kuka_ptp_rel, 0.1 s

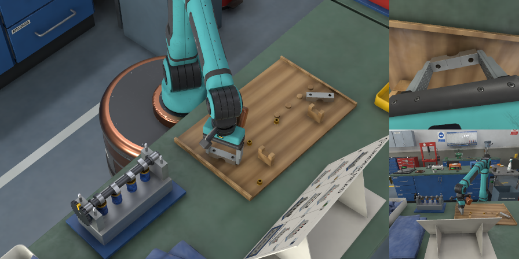R joints 52 2 106 0 72 -142, 433 -473 28, 0 0 -100, -100 1 0, 86. Camera 888 -1549 1533, -29 57 -77, 90 43 -2

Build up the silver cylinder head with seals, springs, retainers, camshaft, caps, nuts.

PTP_REL {A1 0.00, A2 -0.16, A3 -0.57, A4 0.00, A5 0.73, A6 0.00}
GRIP(75.6)
